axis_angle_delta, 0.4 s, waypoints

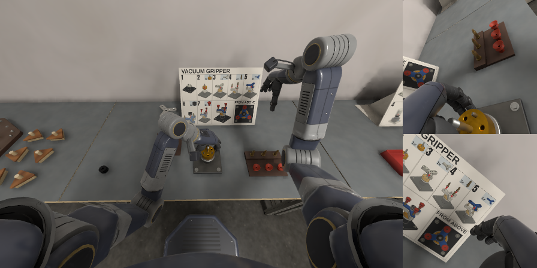R 547 -263 257, 0 0 -100, 100 0 0, 96, tips 15 -12 123, 21 106 124, 4 106 125, -13 107 122, -28 104 102. L 403 -28 86, 0 0 -100, -39 92 0, 51, tips 16 -13 124, 24 -79 125, 7 -79 125, -10 -43 56, -22 -41 51. Base. Head 0 52. Camera 109 -1 589, 61 0 -79, 0 -100 0

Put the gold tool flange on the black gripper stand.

right position: 0.0 0.0 0.0; rotation: -0.56 -0.83 0.05 0.1
left position: 0.0 0.0 -0.7; gripper: 3.6; thumb: 0.2 -3.3 -0.8; index: -0.2 1.8 -0.3; middle: 0.0 1.8 -0.5; ring: 0.0 0.0 0.0; little: 0.1 0.1 0.1
base: 0.0 0.0 0.0
